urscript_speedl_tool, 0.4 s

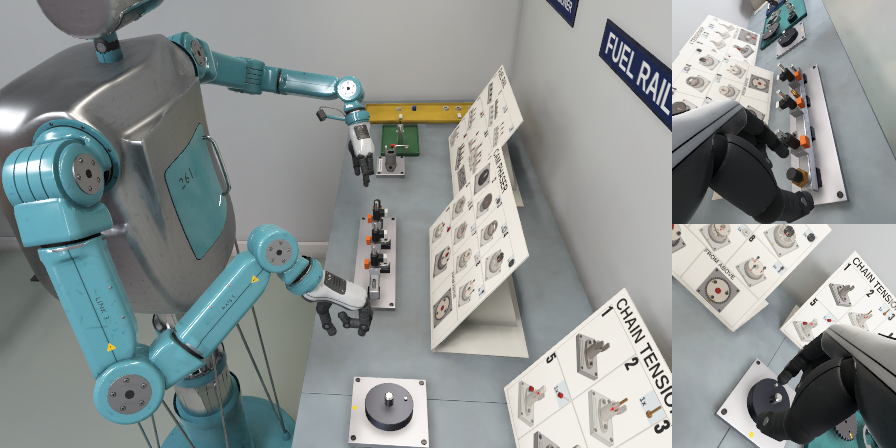R -20 682 627, 0 100 0, 100 0 -9, 22, tips 15 21 124, 15 73 125, 6 43 74. L 28 697 1176, 0 100 0, -32 0 95, 28, tips 15 -17 124, 15 -77 125, 6 -44 74. Base. Camera 1704, -3 58 81, 100 6 0

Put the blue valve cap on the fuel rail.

speedl(in_tool([0.000, 0.000, 0.000, 0.00, 0.00, 0.00]), a=5) # right
rq_move(197) # right
set_thumb([0.000, 0.000, 0.000]) # right
set_index([0.000, 0.000, 0.000]) # right
set_middle([0.000, 0.000, 0.000]) # right
speedl(in_tool([0.000, 0.000, 0.000, 0.00, 0.00, 0.00]), a=5) # left
rq_move(179) # left
set_thumb([0.000, 0.000, 0.000]) # left
set_index([0.000, 0.000, 0.000]) # left
set_middle([0.000, 0.000, 0.000]) # left
set_base([0.006, 0.049, 0.000])
